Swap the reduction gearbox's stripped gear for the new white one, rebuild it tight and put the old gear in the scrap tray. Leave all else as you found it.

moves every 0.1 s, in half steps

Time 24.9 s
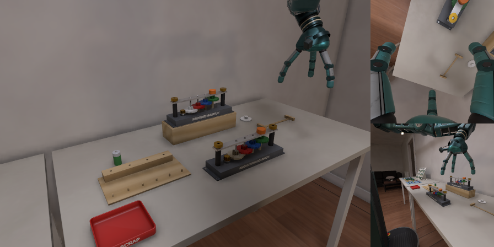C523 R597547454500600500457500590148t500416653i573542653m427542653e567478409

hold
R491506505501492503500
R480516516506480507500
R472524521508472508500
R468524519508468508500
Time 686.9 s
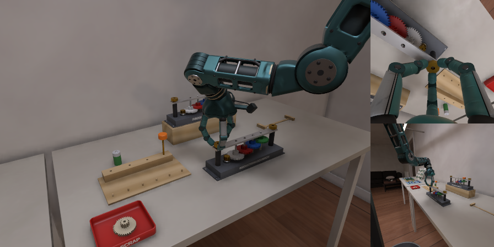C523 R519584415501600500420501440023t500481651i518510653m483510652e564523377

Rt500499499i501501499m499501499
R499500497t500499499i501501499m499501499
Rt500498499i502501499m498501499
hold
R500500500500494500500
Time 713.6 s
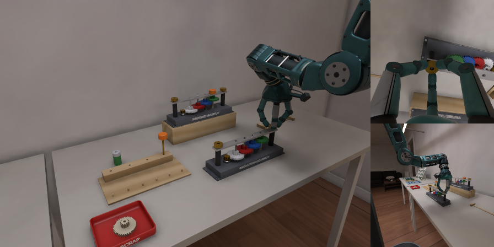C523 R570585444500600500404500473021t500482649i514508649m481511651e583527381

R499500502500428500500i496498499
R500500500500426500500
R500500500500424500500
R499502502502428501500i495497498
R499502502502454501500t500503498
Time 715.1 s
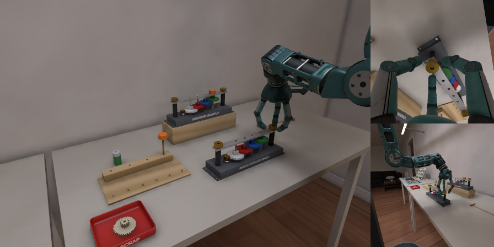C523 R569585444500600500449500414044t500470652i526515652m474515652e589529370

hold
hold
R500502500t500501500
Rt500509497i489494496m510494496
R500502500t500502500i498499500m501499500
Rt500506501i496497501m504498501
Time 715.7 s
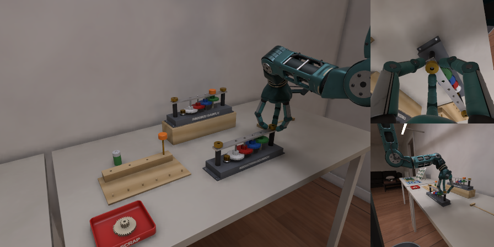C523 R570585444500600500449500414034t500475652i521512651m478513651e589529370

Rt500507501i495497502m506497502
Rt500515494i481489491m517490492
Rt500531481i462478471m537479472
Rt500535476i460477463m538478465
Rt500534475i460477462m539478464
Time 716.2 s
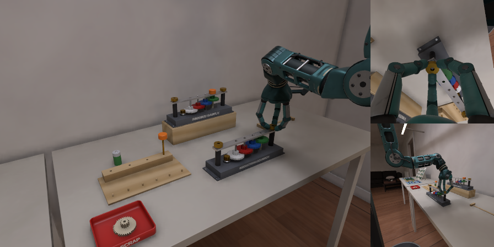C523 R570585444501600500449500414020t500482651i516509651m484509650e589529370

R499498497500502500500t500529481i465479470m534480472
R499498497500520500500
R498498499500538500500t500532478i461478464m538478465
R496498500502544501500t500536474i460477460m543475458
R496498500500546500500t500538471i459476456m544474454
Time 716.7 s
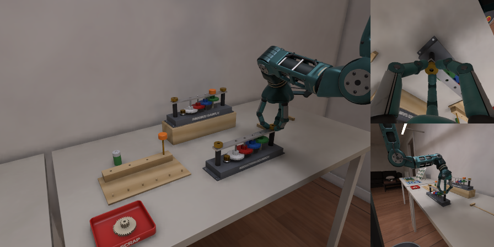C523 R570585443500600500428500430019t500483650i514508650m483510650e588528372

R495498502500550500500t500537472
R495498502500548500500
R496498505502530501500m544475455
R500498504m542476457
R502498505500506500500i461477458m541476458
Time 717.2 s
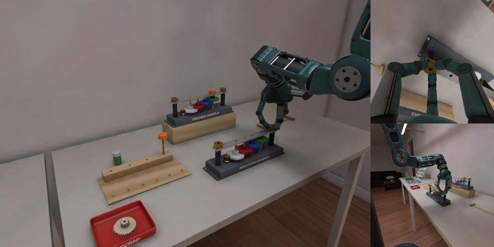C523 R569585443500600500413500450016t500482650i512507649m485509650e585528376

Ri461477458
hold
R502498505500506500500
R503498503502516501500
R503498503502526501500
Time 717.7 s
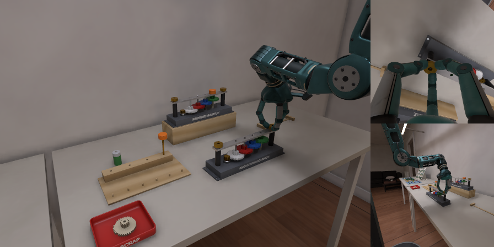C523 R569585443500600500410500455016t500482650i512507649m485509650e585527377

R503498503500532500500t500537472i461476459m541475458
R503498503500534500500i461476459m540475459
R505498504500534500500t500538471i462476459m540476459
R506500502500532500500i462476459m539476460
R506500502500524500500t500539471i462475459m539476460
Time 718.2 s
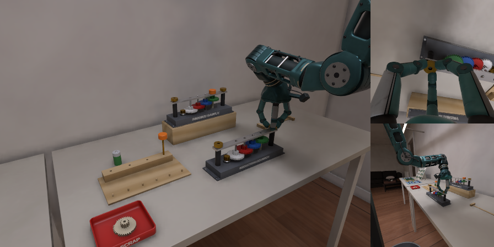C523 R569585444500600500403500477017t500481650i513507649m486508649e583526381

Ri462475459m539475460
Ri462475459m539475460
Ri462475459m538475460
Ri462474459m538475460
R506498501t500539470i462474459m538475460
Rt500531480i469479472m531479473
Rt500512495i488491493m512492493
Rt500499500i500500501m500500501
Rt500499500i501500500m499500500
Rt500499499i501500499m499500499
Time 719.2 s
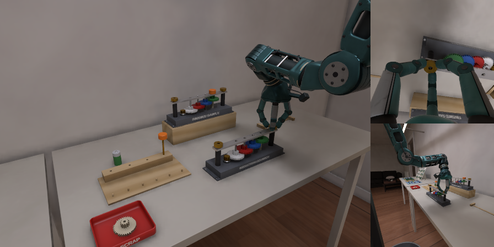C523 R569585444500600500402500480022t500479651i515509651m483510651e583526382

Rt500498500i501500499m500500499
R504500502t500494500i506503500m496502499
Rt500492501i511506501m492505500
Rt500494502i511507502m490506501
Rt500496502i507504502m494504502
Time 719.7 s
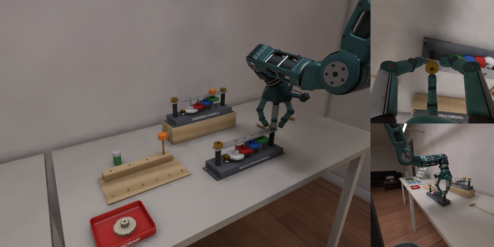C523 R570585444500600500402500482037t500472651i522513651m477513651e583526382

hold
hold
R500490500500498500500
R500480500500496500500
R500474500500494500500
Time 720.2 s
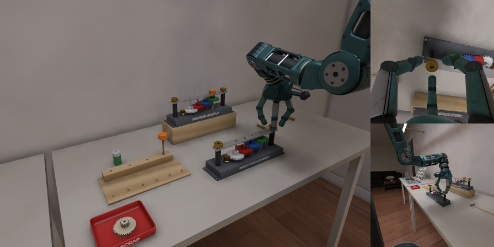C523 R569583444500600500402500480046t500469653i527516652m473516652e583526382

R497472501500492500500
R487470499500480500500
R476470496500468500500
R465474491500464500500
R455478489500464500500
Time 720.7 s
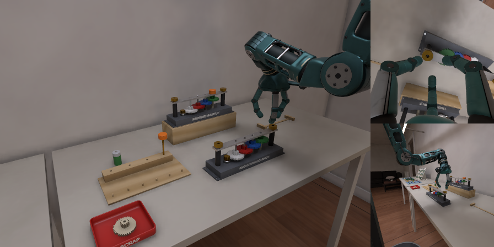C523 R565575443500600500408500460046t500469653i527516652m473516652e582527380

R448486489500464500500
R446492490500464500500
R443494491500464500500
R439496491499464502500
R437498490499464502500
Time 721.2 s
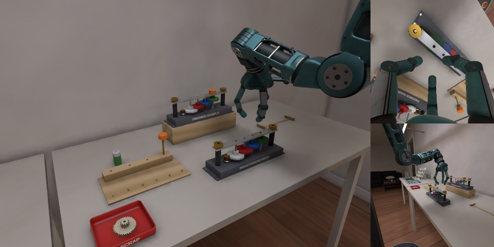C523 R551572440501600500425501434046t500469653i527516652m473516652e579526379

R436498492499462502500
R435498494500464500500
R435498494500464500500
R435498494499464502500
R433500493499464502500
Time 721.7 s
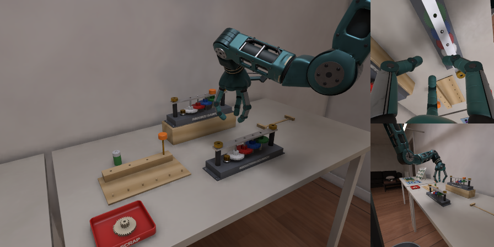C523 R532572438501600500455500411046t500469653i527516652m473516652e573525380

R433500493501464503500
R436500492502464501500
R436500492500464500500
R432500491499464502500
R428500491499464502500
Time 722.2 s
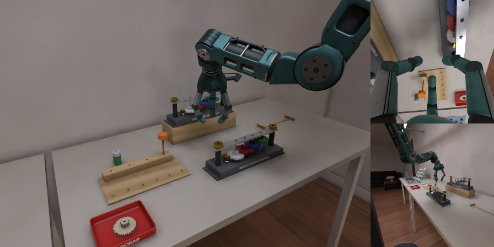C523 R514572436501600500487500401046t500469653i527516652m473516652e565522382

R423500491500464500500
R421500492499464502500
R420502494501464503500
R421504492501464503500
R423504491499464502500
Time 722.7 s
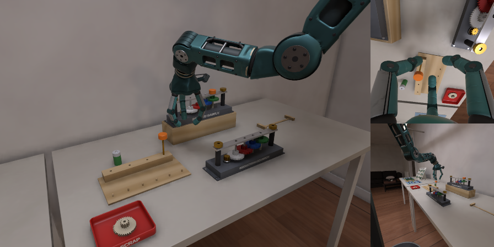C523 R492573434501600500521500402046t500469653i527516652m473516652e554517384

R429504494499466502500
R434506496502468501500
R450514496502476501500
R464520498499484502500
R476520496499488502500
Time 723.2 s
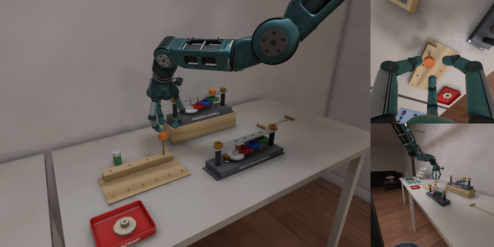C523 R477576432501600500545500411046t500469653i527516652m473516652e543509388

R484514497499492502500
R492508499
hold
hold
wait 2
R502500501
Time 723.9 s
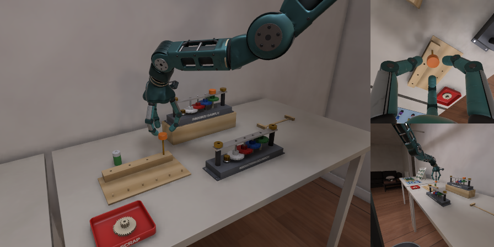C523 R475578432500600500549500413046t500469653i527516652m473516652e541507388

R501500503
hold
hold
hold
R499510497502498501500
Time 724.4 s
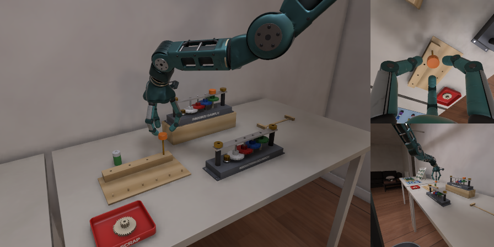C523 R475578432500600500549500413046t500469653i527516652m473516652e541507388

R500522496
R501524498
R500520500
R499514502
hold
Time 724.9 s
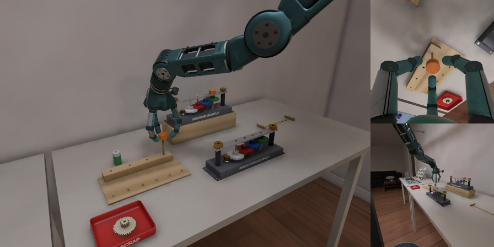C523 R475584432500600500549500413046t500469653i527516652m473516652e540506389

R500504500
R500506500
R500504500
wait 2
R502500501t500502499i498499499m502499499
R504500502t500509497i489494496m511494496
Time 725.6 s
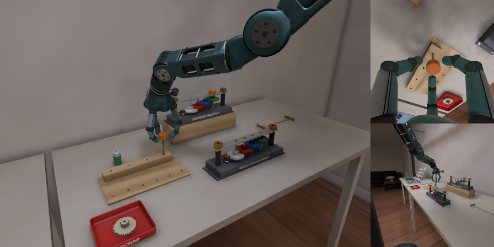C523 R474584432500600500549501413045t500469652i527516652m473516652e540506389

R504500502t500505500i496498500m504498500
Rt500508501i494496501m506497501
Rt500502501i499499501m501499501
Rt500512495i484491493m516491493
Rt500501500i499500500m501500500
